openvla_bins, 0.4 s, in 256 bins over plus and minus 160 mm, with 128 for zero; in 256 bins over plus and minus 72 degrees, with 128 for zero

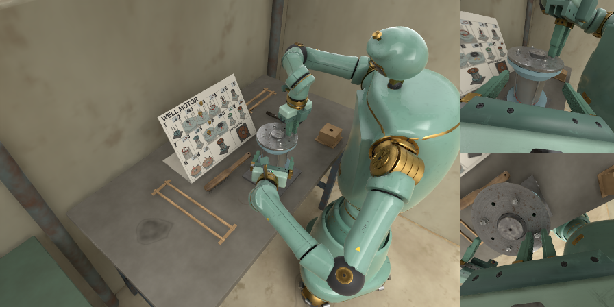R 223 -81 1095, 1 71 71, 83 -40 38, 17. L 155 15 1053, 27 -58 77, 96 18 -20, 108. Base. Camera 952, -1 -71 -70

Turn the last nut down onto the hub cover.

128 128 128 127 67 67 40 128 128 128 128 128 128 251 128 128 128
